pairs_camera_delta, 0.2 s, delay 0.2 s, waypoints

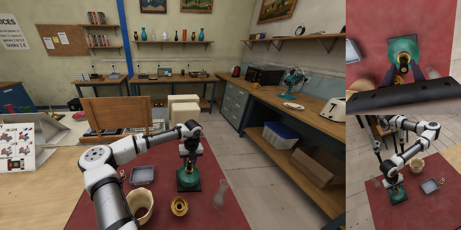R 86 255 646, 0 87 48, 99 -6 10, 37. Base. Camera 1507, 0 -87 -49

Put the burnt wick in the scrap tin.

position x=+0 y=+6 z=+1 rotation rx=+0.1 ry=+0.1 rz=+0.0 | base forward=+0 left=+0 turn_left=+0.0
